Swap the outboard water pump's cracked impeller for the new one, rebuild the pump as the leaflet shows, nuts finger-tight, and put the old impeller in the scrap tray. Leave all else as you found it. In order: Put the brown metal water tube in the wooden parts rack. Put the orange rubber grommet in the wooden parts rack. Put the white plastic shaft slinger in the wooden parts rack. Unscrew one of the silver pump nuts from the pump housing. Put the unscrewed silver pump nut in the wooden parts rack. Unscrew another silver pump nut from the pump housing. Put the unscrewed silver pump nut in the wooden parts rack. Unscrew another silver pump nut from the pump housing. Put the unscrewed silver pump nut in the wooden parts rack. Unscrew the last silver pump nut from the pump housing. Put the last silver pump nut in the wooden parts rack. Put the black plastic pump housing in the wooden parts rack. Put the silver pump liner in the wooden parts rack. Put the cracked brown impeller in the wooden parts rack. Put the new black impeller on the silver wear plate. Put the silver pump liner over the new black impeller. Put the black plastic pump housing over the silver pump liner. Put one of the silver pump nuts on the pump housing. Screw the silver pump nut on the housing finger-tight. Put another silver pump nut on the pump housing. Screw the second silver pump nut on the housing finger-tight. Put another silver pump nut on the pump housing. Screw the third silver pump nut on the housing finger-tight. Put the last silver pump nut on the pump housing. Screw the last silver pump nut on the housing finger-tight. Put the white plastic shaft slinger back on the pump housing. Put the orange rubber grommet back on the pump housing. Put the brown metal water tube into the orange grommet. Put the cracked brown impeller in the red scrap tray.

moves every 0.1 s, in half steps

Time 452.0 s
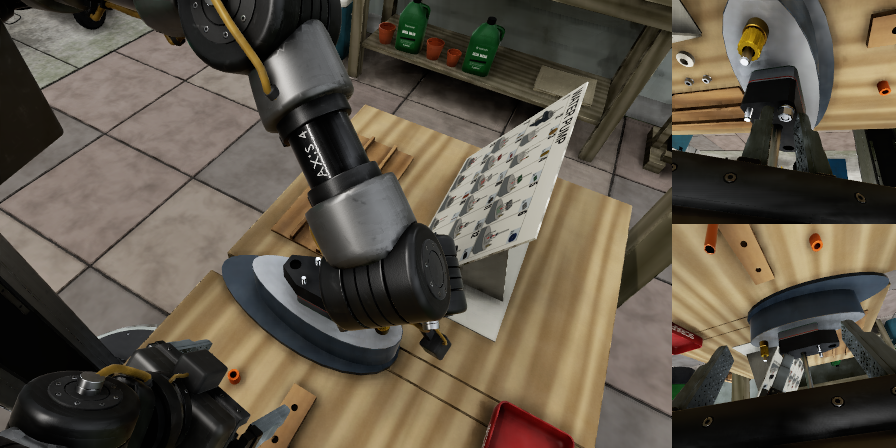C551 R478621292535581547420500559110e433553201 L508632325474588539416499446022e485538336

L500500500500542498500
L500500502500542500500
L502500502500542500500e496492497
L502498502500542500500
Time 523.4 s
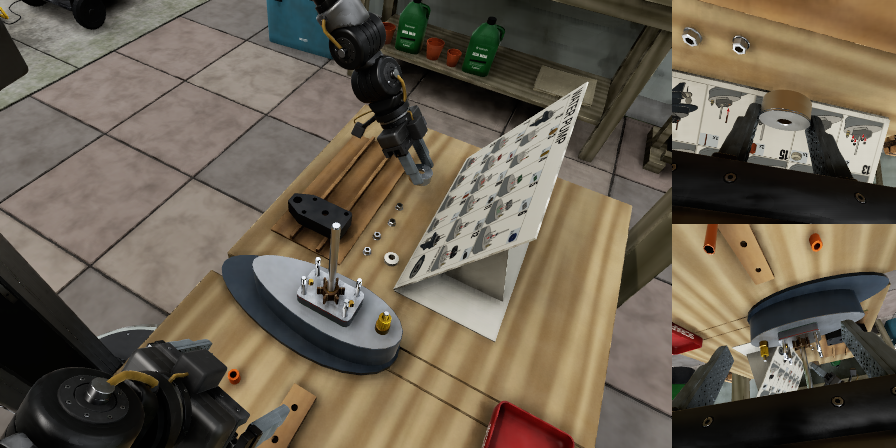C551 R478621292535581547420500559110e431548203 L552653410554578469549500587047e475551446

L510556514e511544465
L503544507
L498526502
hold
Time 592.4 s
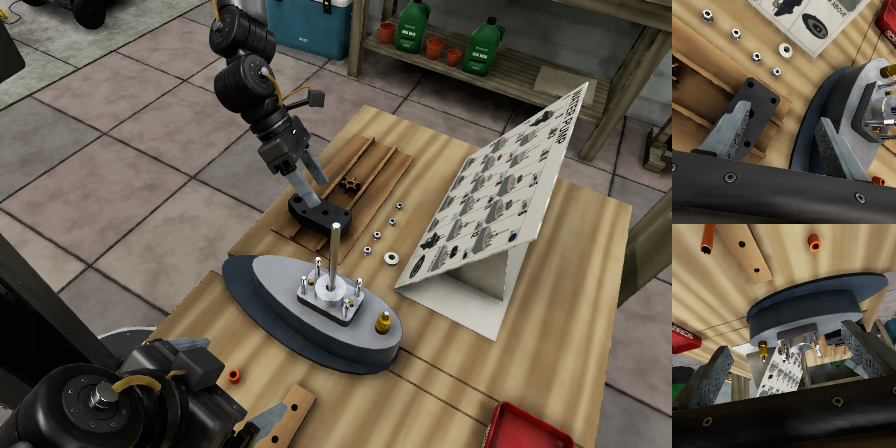C551 R477621292535581547420500559110e418579212 L498636379556576468480475405067e458551461

L502518510522528487500
L502520510522530487500e503502496
L502520510520530487500
L502522510520528487497
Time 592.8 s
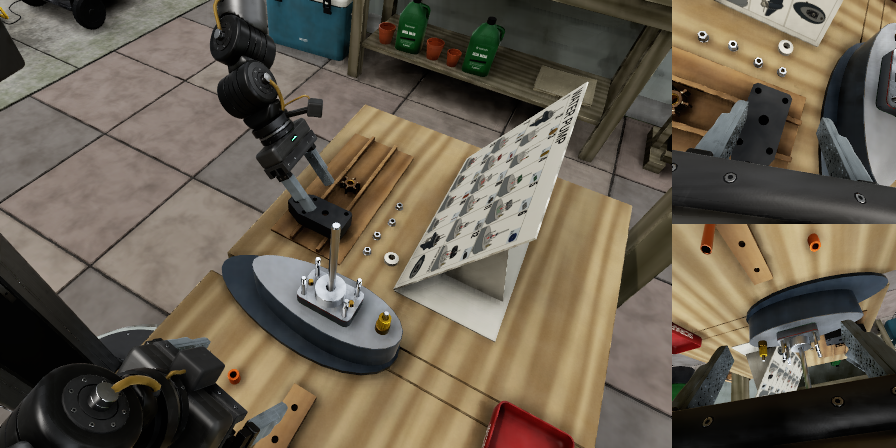C551 R477621292535581547420500559110e418579212 L498640381557576467459492409071e458552460

L504536515516520490500
L505548519
L506550515
L503542509500500500500
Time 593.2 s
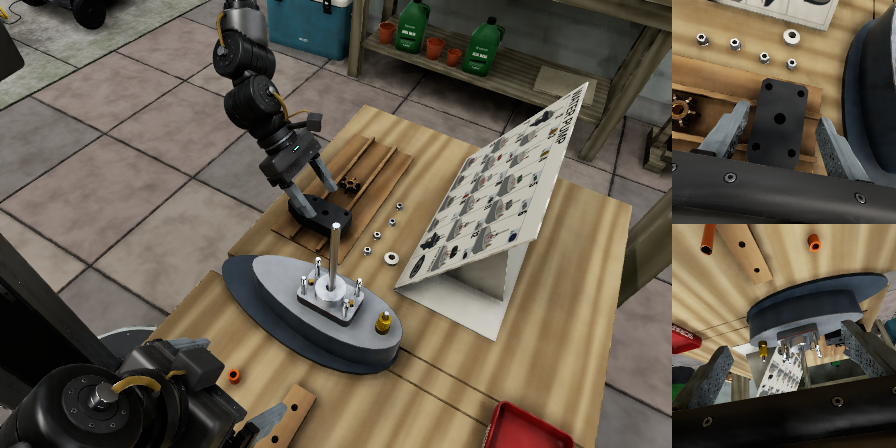C551 R477621292535581547420500559110e418579212 L499649384557576468451500413068e458556459

L500524500
hold
L500500500
hold
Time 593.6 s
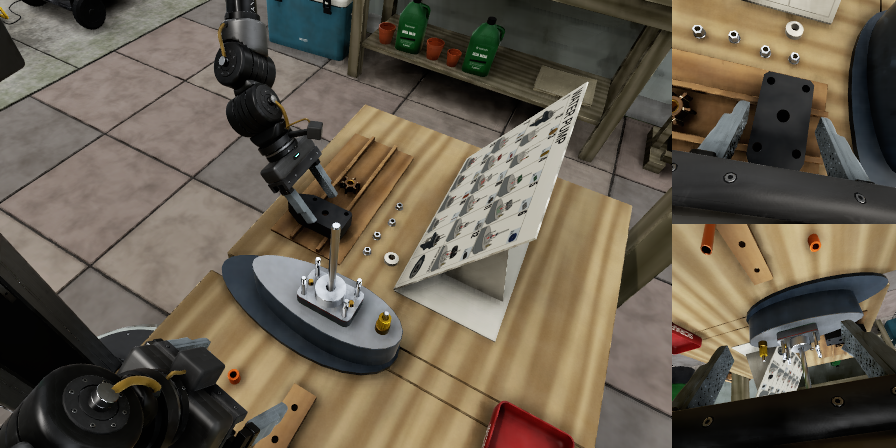C551 R477621292535581547420500559110e418579212 L499652384557576467450500413068e458558458

hold
L500500500
L500504500
L498520500
L498534500
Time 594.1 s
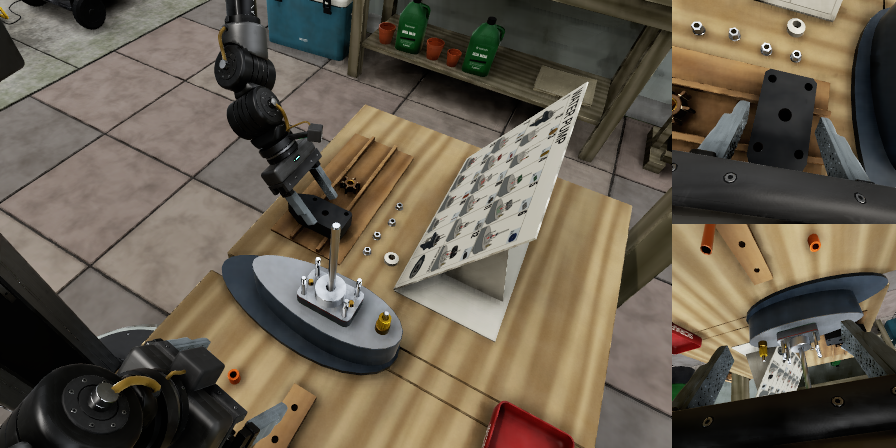C551 R477621292535581547420500559110e418579212 L499654385557576467450500413068e458559457

L498532500
L500522502500500500503
L500514502
L498512500
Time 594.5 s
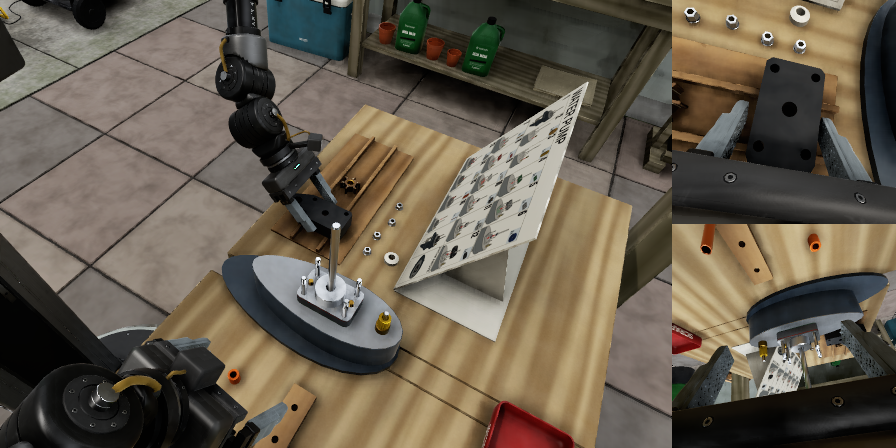C551 R477621292535581547420500559110e418579212 L499659385557575467450500413071e458562455

L498508498500500500496
hold
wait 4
L502500500
L502500500500500500460
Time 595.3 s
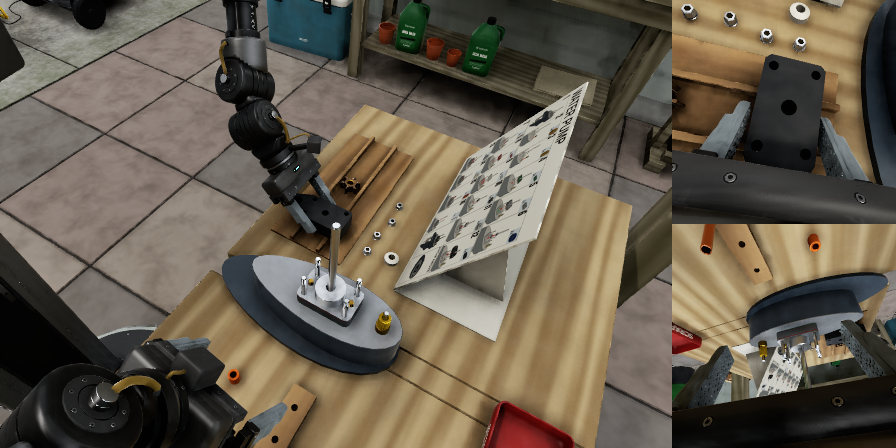C551 R477621292535581547420500559110e418579212 L499660385557575467450500413066e458563455

L502500500500500500460
L500500500500500500460
L500500500500500500460
L500500500500500500490
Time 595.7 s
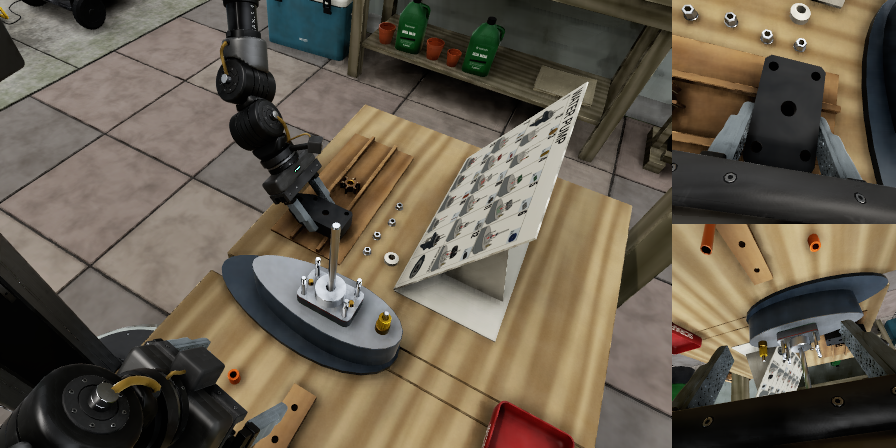C551 R477621292535581547420500559110e418579212 L500660385557576467450500413058e458563455

L500500500500500500490
L500500500500500500490
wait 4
L500484500
L500466500
L502444500
L498430498e501456520
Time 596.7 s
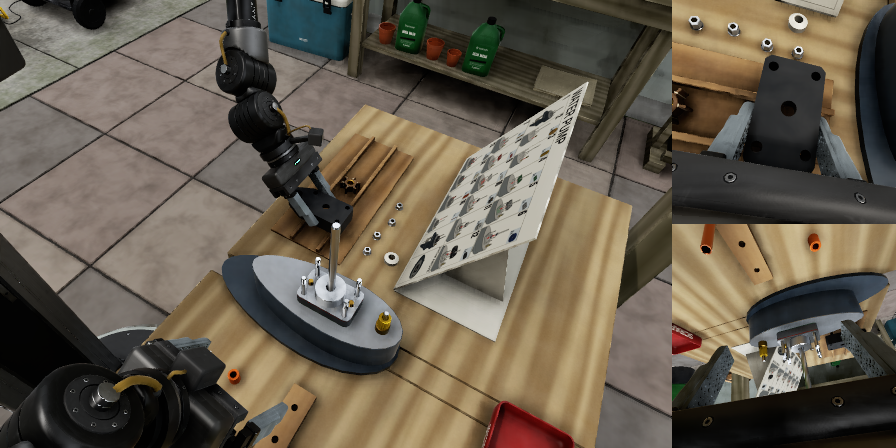C551 R477621292535581547420500559110e418579212 L500654385557576467450500413058e458559457

L499420494
L502416486
L508418477
L509422469
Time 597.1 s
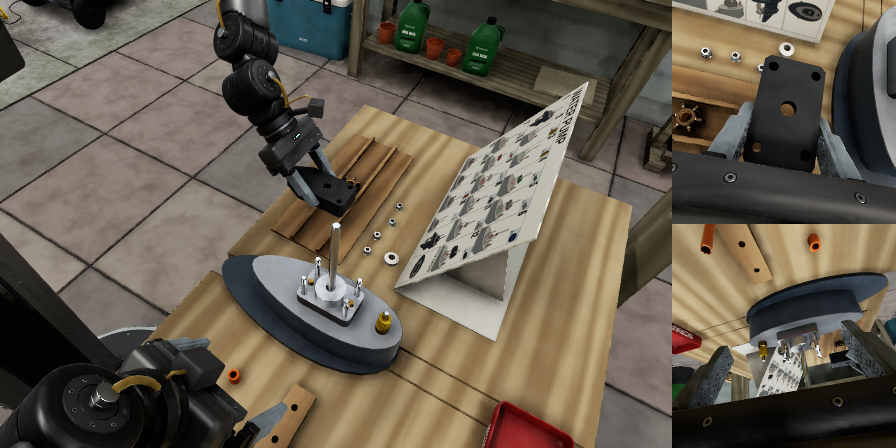C551 R477621292535581547420500559110e418579212 L500638382557576467450500413058e458550461

L510426459
L512428451
L514430448
L516432448
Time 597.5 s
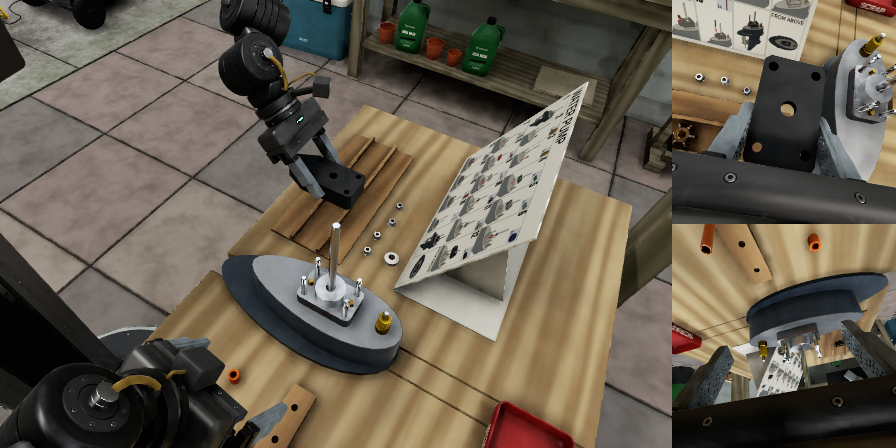C551 R477621292535581547420500559110e418579212 L502623373557575467450500413058e463545459

L516432448
L516430446e572462442
L512432445
L513434443
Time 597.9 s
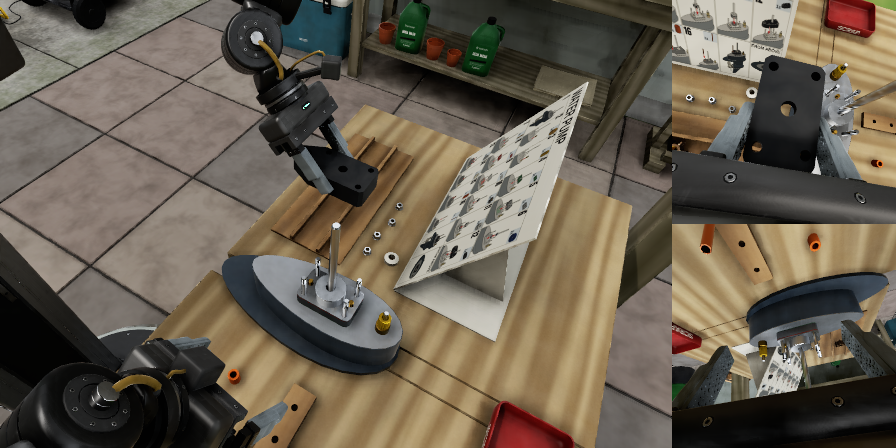C551 R477621292535581547420500559110e418579212 L505609363557575467450499413058e475538449

L511440441
L508442436
L501454429
L493470426e565440368
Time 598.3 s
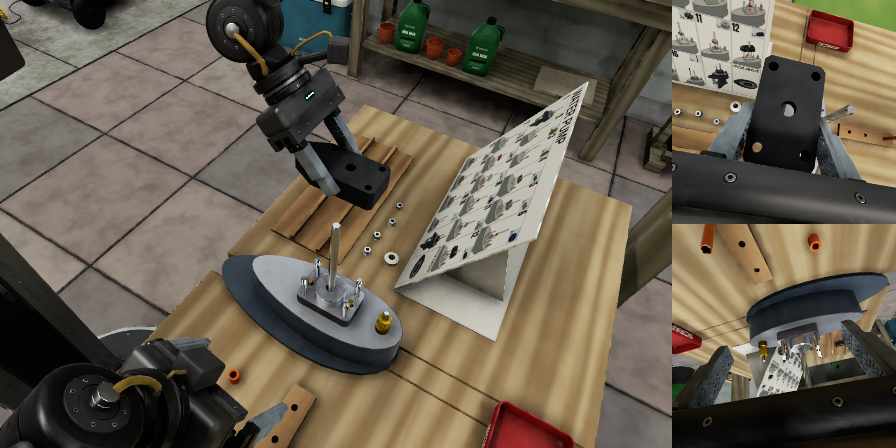C551 R477621292535581547420500559110e418579212 L506598350557575467450499413058e490528429

L487484425e553436363
L484492431e541432365
L484498443e526442383
L484502457
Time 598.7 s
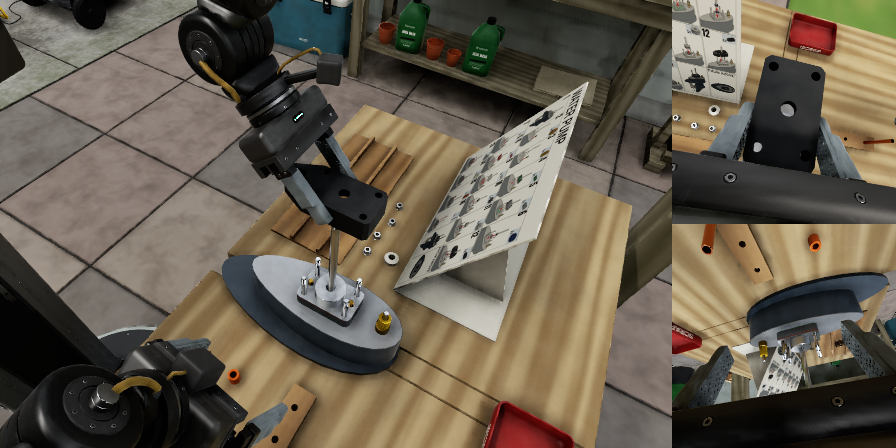C551 R477621292535581547420500559110e418579212 L504596336557575467450500413058e498515403

L489502478
L495500493
hold
hold
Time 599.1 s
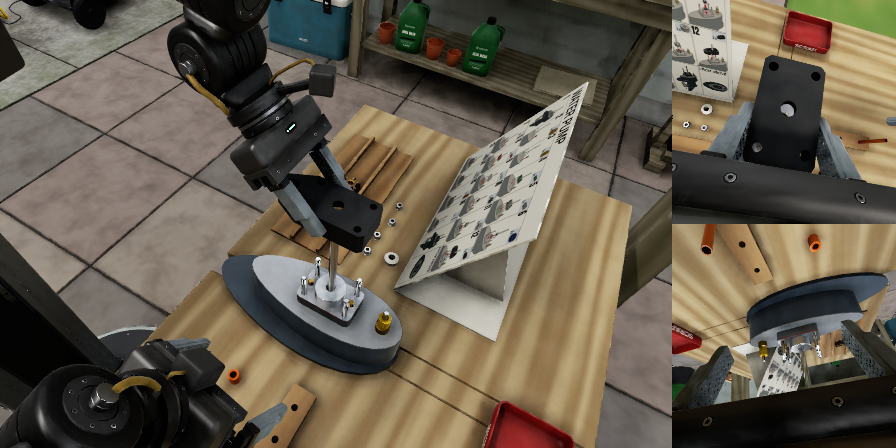C551 R477621292535581547420500559110e418579212 L502596333557576467451500413058e499514397

hold
L498506498
L498512500
L498516500
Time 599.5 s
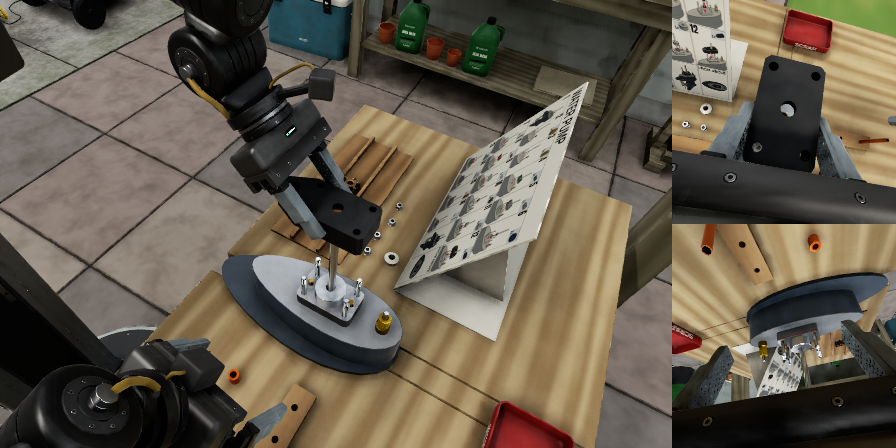C551 R477621292535581547420500559110e418579212 L502598333557576467450500413058e499515397

L498518502
L498520502
L498516500
L498510500
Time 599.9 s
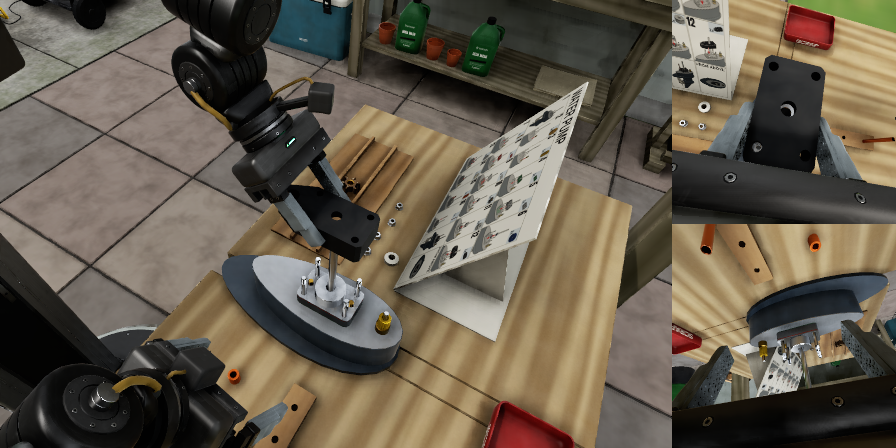C551 R477621292535581547420500559110e418579212 L502602333557576467450500413058e499519397

hold
hold
hold
L500500500
L500502498
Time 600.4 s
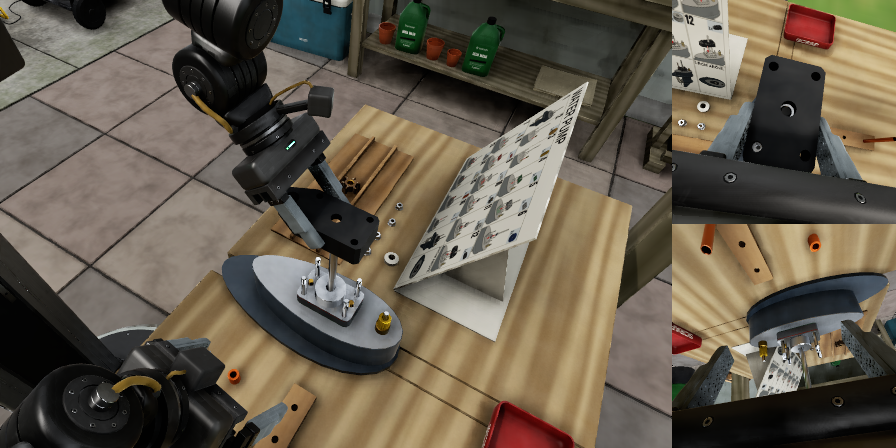C551 R477621292535581547420500559110e418579212 L502602333557576467450500413058e499520397

L502506498
L502508498e500504502
L500508500
L498508500
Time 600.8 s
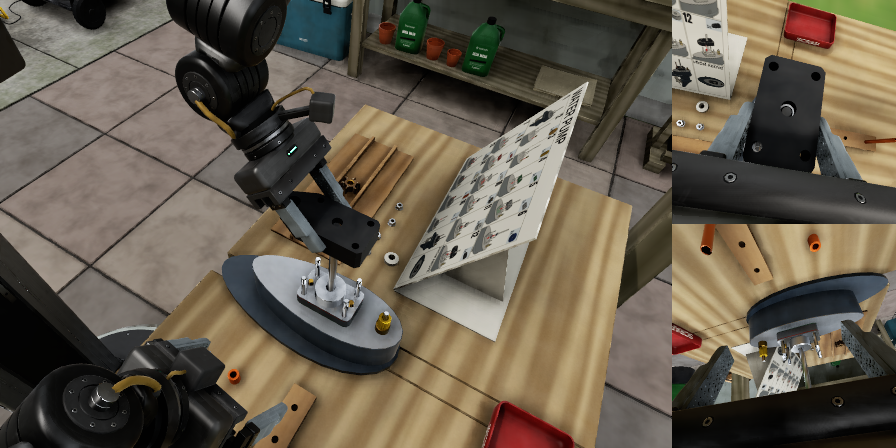C551 R477621292535581547420500559110e418579212 L502604333557576467450500413058e499521398

L498510500
L500508500
L500504500
hold
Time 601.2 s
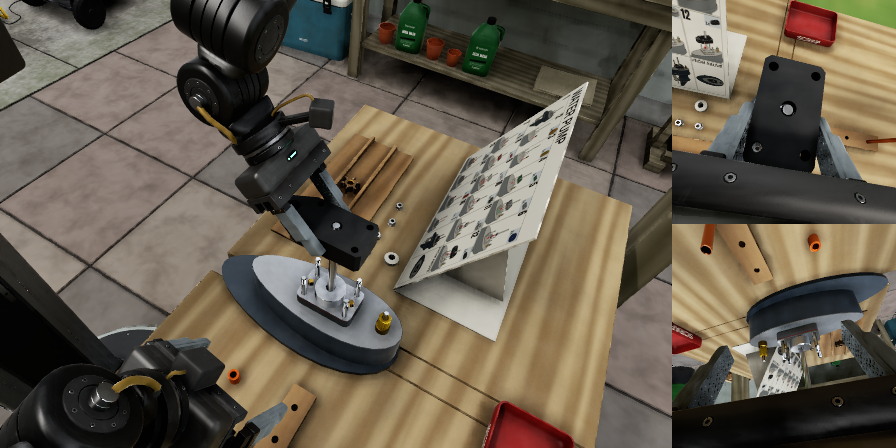C551 R477621292535581547420500559110e418579212 L502606333557576467450500413058e499523398

hold
hold
L498516500
L498536502
L498550502
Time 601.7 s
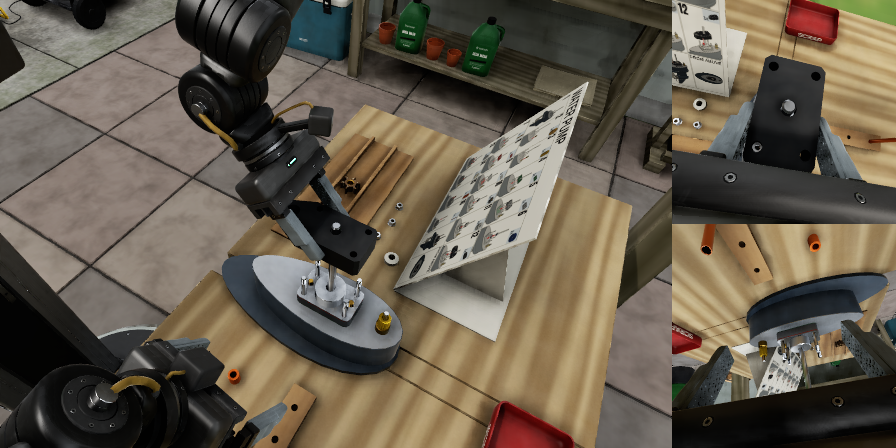C551 R477621292535581547420500559110e418579212 L502609333557576468451500413058e499527399

L498554500
L498558498
L496560499e483560534
L496554499
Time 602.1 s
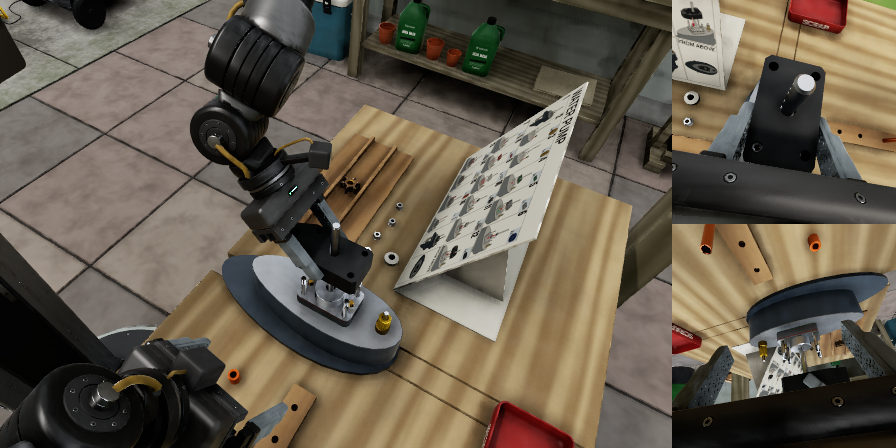C551 R477621292535581547420500559110e418579212 L502621333557576468451500413058e497540405

L498544500
L500526500
hold
hold
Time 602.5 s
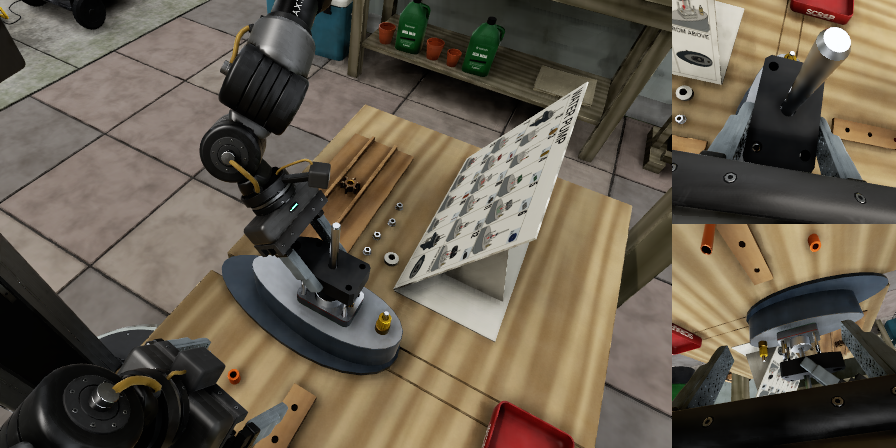C551 R477621292535581547420500559110e418579212 L502628333557576467450500413058e495546409

L498498500
hold
L498502502
L500506502
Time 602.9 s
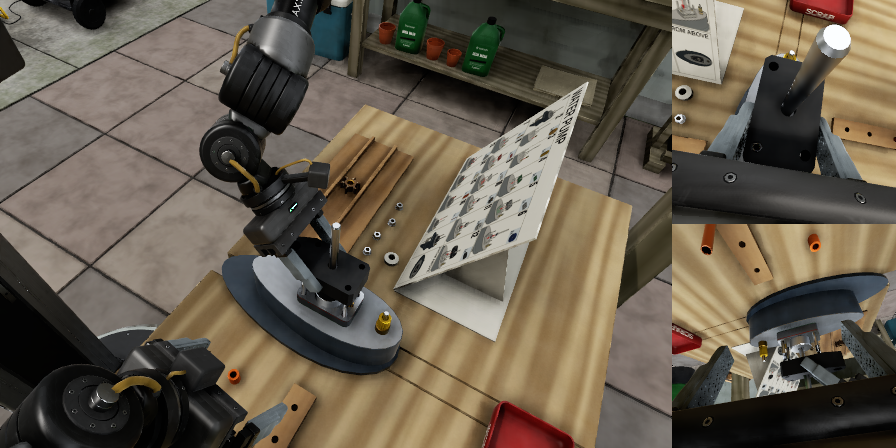C551 R477621292535581547420500559110e418579212 L502628333557576467450500413058e495546409

L500508502
L498508502
L498506500
L498504500
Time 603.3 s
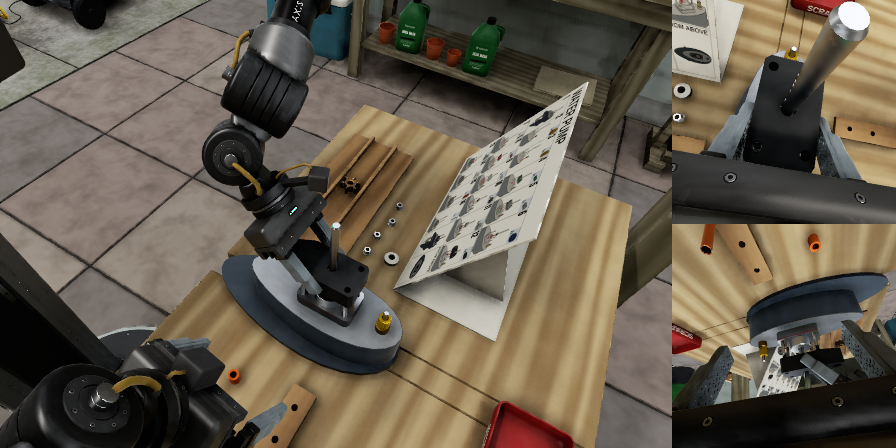C551 R477621292535581547420500559110e418579212 L502630333557576467450500413058e494547410

L500504500
L500504500
L500504500
L500504500
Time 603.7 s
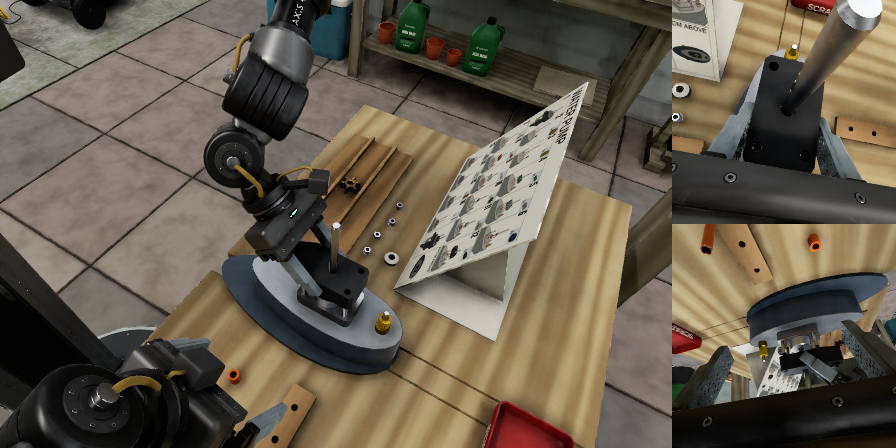C551 R477621292535581547420500559110e418579212 L502631333557576467450500413058e494548410

hold
hold
L498500500
hold
